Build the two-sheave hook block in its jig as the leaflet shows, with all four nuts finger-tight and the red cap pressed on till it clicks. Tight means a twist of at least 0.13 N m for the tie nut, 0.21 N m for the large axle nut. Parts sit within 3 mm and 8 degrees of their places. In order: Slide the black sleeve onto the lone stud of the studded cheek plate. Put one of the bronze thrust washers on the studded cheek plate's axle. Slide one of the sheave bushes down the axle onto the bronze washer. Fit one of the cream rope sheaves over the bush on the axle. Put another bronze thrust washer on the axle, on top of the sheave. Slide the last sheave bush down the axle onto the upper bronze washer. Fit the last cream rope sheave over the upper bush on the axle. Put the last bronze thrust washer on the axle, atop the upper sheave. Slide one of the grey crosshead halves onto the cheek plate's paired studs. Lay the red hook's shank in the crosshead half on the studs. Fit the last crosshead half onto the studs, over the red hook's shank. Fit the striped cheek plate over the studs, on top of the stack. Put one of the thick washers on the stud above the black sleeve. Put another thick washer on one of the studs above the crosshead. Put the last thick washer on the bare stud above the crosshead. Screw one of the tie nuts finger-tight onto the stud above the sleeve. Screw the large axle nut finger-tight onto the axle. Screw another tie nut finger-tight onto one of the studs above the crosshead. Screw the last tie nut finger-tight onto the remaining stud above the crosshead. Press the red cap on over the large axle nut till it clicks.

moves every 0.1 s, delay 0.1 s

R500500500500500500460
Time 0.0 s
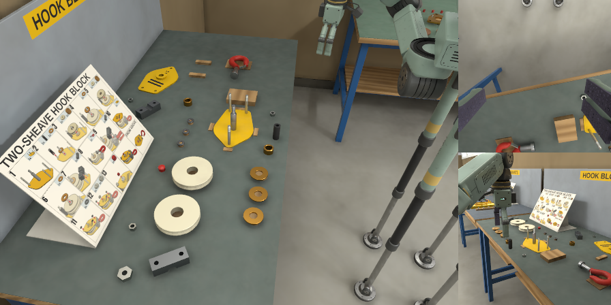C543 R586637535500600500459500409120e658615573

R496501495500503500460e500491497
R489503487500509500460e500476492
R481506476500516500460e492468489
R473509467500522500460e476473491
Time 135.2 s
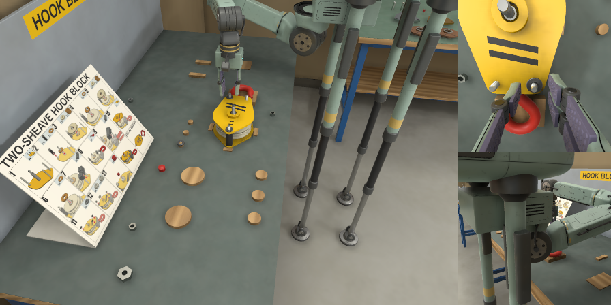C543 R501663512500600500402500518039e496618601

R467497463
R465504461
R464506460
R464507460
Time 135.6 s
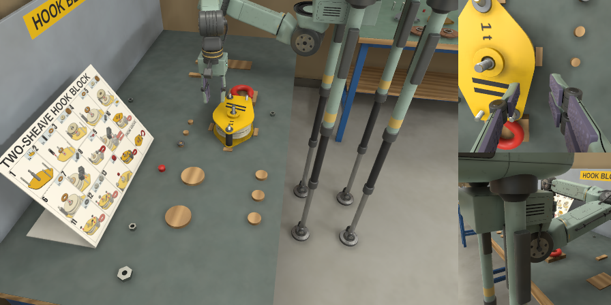C543 R487662496501600501402501518040e491616587

R464507460
R464507461
R463508460499499501500
R466511463
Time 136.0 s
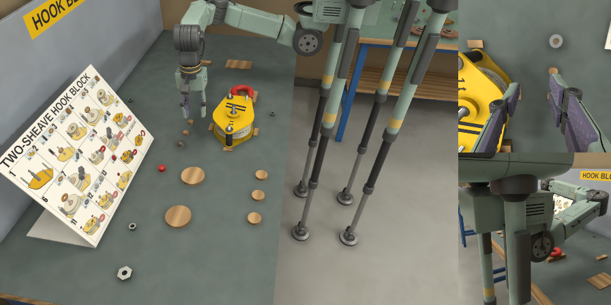C543 R472665479501600501402501518040e488618569

R473519470
R482526480
R490527490
R496522497
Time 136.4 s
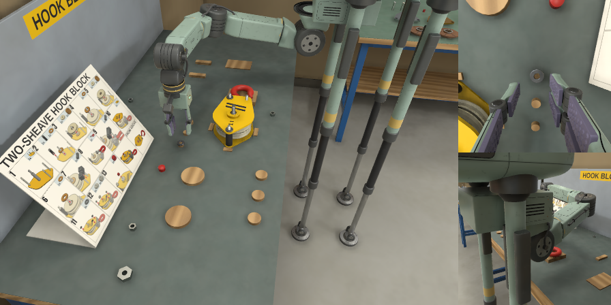C543 R462673468501600501402501518040e487622554

R500513499
R500505500
hold
hold
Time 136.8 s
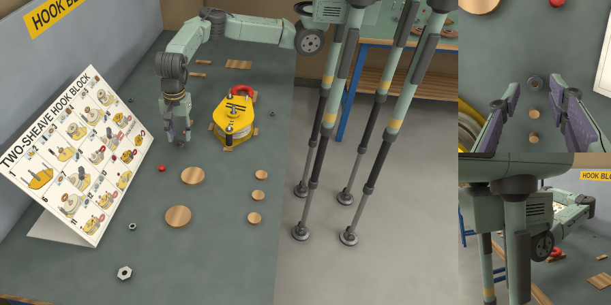C543 R462678468500600500402500518040e486625554

R500506500
R500511501e498509501
R500513501
R500511501
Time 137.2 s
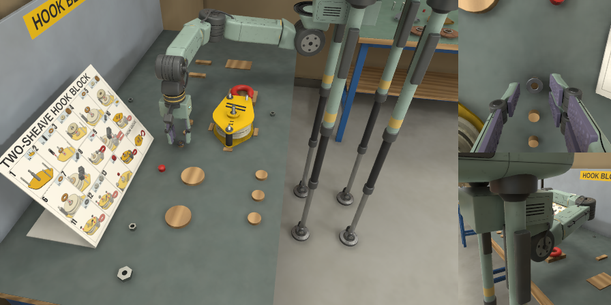C543 R462681468500600500402500518040e486626555

R500506500
hold
R500500500
R500500500500501500469
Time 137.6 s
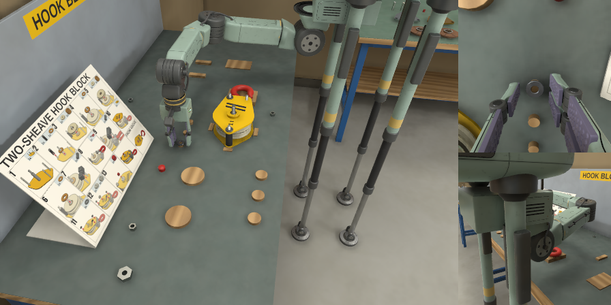C543 R462683468500600500402500518040e485628555

hold
hold
hold
hold
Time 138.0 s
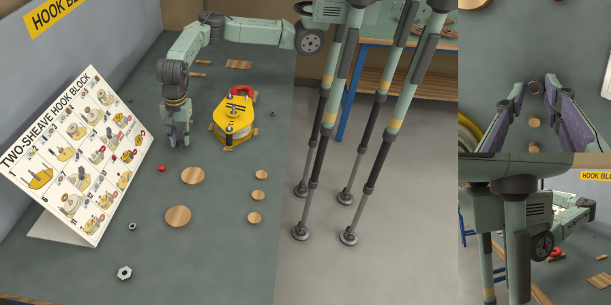C543 R462683468500600500402500518024e485628555

hold
hold
hold
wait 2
R503488503
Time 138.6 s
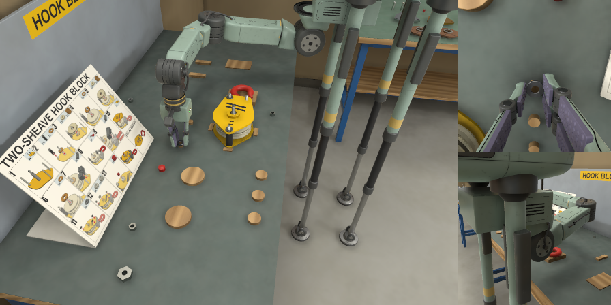C543 R462683468500600500402500518022e485628555

R509477507
R521472516
R533475525
R539476530
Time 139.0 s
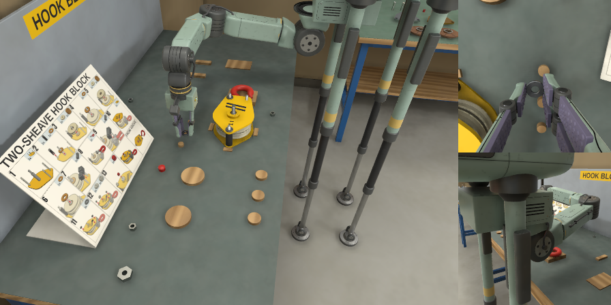C543 R468674473499600499402500519022e486624559

R541477531
R541478531
R541478531
R541478531
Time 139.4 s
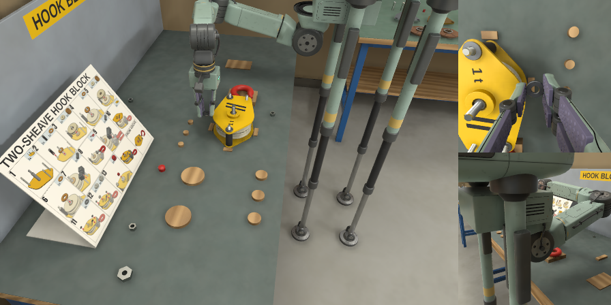C543 R485664486499600499402499518022e488618574

R540478531
R540478530
R542478531
R541483531e510494524
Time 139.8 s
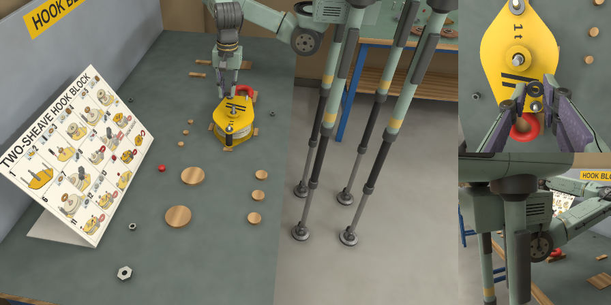C543 R502655499499600499402499519022e492612586

R538492529
R527510521
R516524512
R508528505
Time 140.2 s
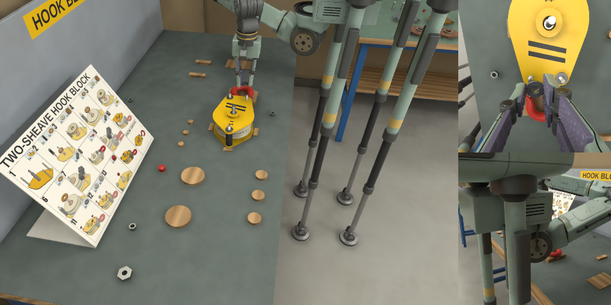C543 R516655509500600500402500518022e496611595

R503523501
R501513500
hold
hold
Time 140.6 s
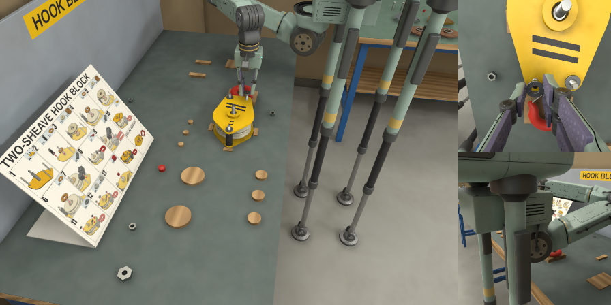C543 R517663510500600500402500518022e495615597

hold
R500501500
R500503500
R500505500
R501506500
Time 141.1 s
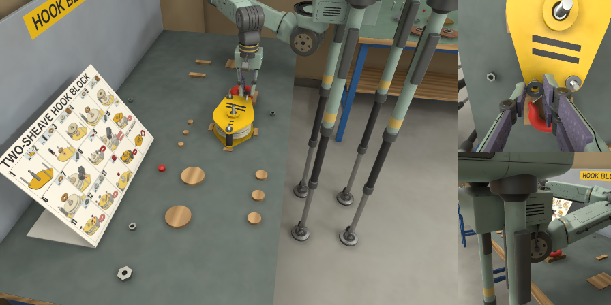C543 R517664510500600500402500519022e495615597

R501506500
R500506500
R500506500
R500506500
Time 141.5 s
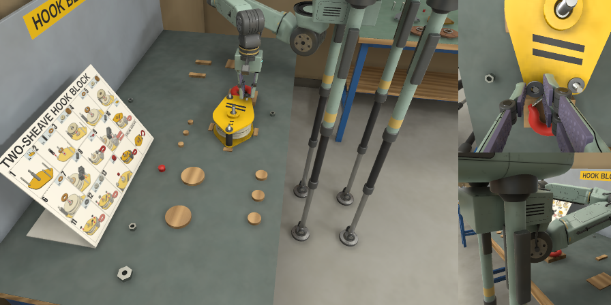C543 R517666510500600500402500518022e495616597

R500506500
R500506500
R500504500
R500502500
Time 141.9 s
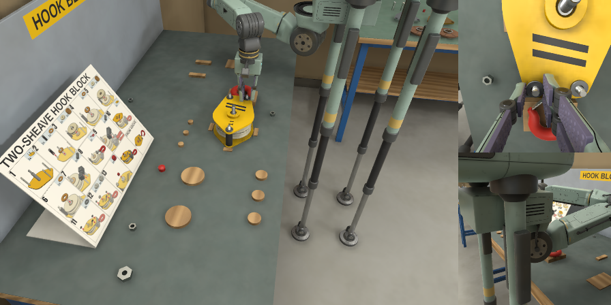C543 R517669510500600500402500518022e495617597

R500501500500500500515
R500500500500500500514
hold
hold
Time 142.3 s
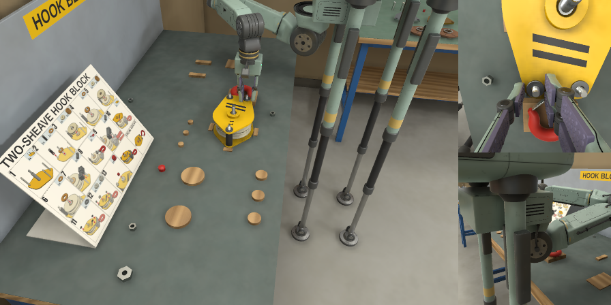C543 R517669510500600500402500519031e494617597

hold
hold
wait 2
R499488500
R496478500
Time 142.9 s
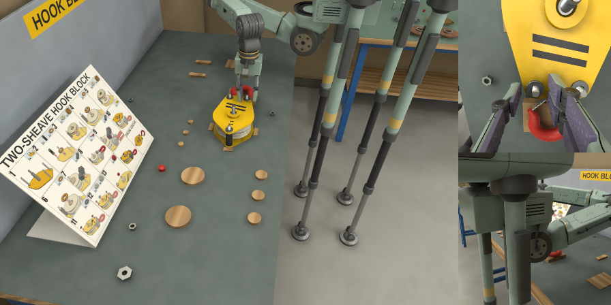C543 R517669510500600500402500518036e494617597

R480479500500501500500
R462488500500502500500e500505504
R450497499500503500500
R447503499
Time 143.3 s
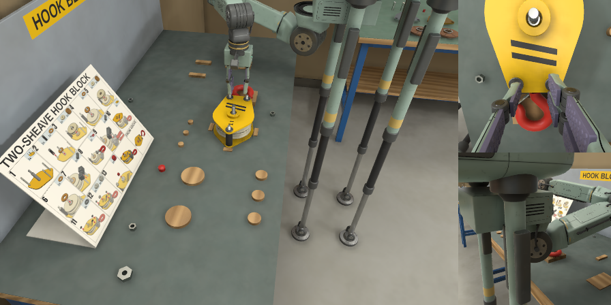C543 R506661510500600500402501520036e495616598

R446506500500502501500
R446507500500503501500
R446507500500503501500
R446507501500503501500
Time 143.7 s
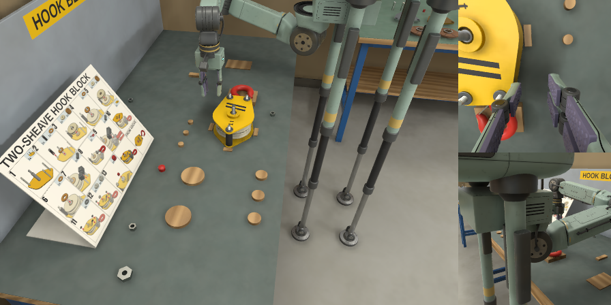C543 R484664510501600500403501524036e494620598

R447508503500503501500e499495494
R447507506500503501500e500492494
R447506509500503501500e498499494
R447506512500503502500e496504493
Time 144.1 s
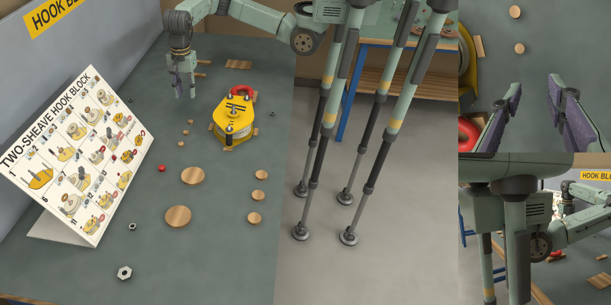C543 R461667512501600500404501528036e493619595

R447507515500503502500
R449508517500502501500
R449507519499502501500
R449507520500503501500
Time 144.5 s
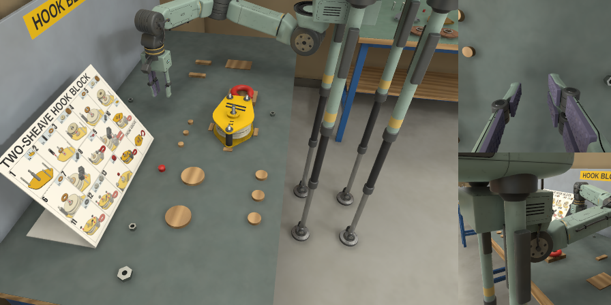C543 R442669517501600500405501531036e491621591

R449507521500503502500
R450507520500503502500
R452508519500503501500
R457511517500502501500
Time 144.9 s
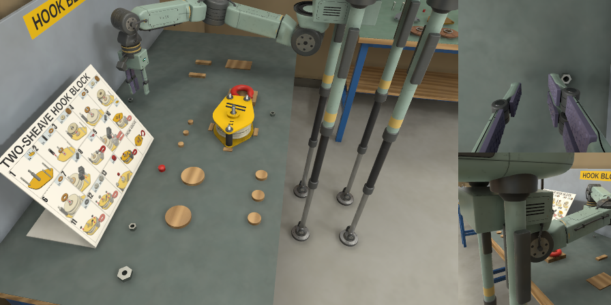C543 R418672527501600499407501536036e488624584

R470515512
R484517506501501502500
R494512501
hold
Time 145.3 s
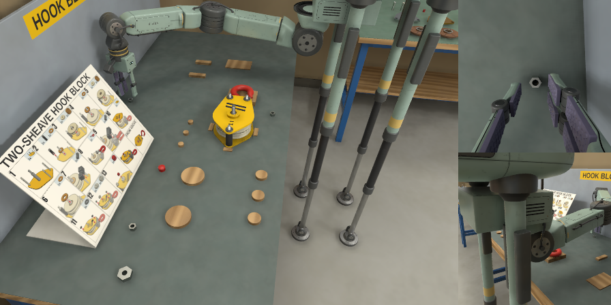C543 R408678531501600500407501538036e486627575

hold
hold
R500507500500499500500
R500514500
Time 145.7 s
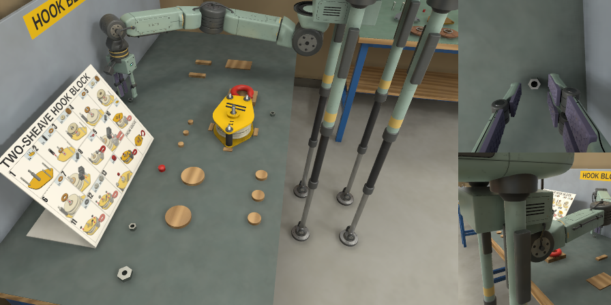C543 R407679531500600500407500538036e486628575

R500517500500499500500
R501514500
R501508500500499500500
R500503500
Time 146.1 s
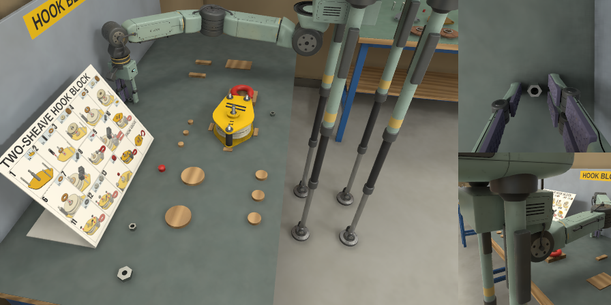C543 R408685531500600500407500536036e486631576

R500500500
R500500500500500500463
hold
hold
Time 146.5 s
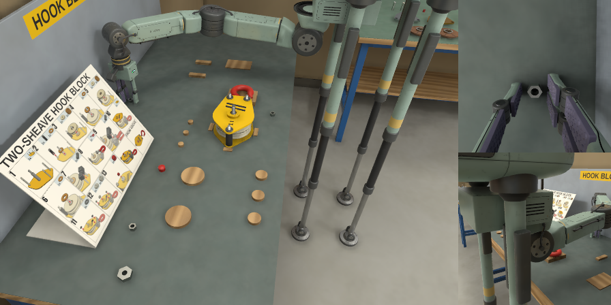C543 R408685531500600500407500536032e486631576

hold
hold
hold
hold
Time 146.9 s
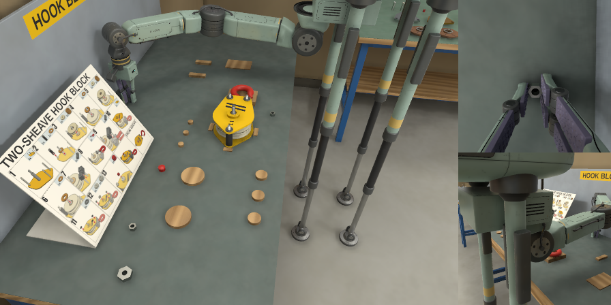C543 R408685531500600500407500536016e486631576

hold
R503489498500497500500
R509479494500493500500
R521479486500484500500
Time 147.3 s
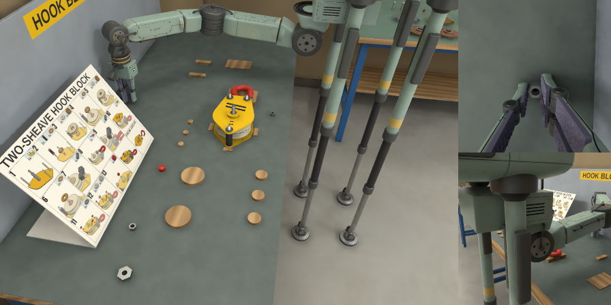C543 R408683531500600500406500533016e486630576

R533485478500475500500
R540488474500469500500
R543489471500466499500
R544489470500465498500
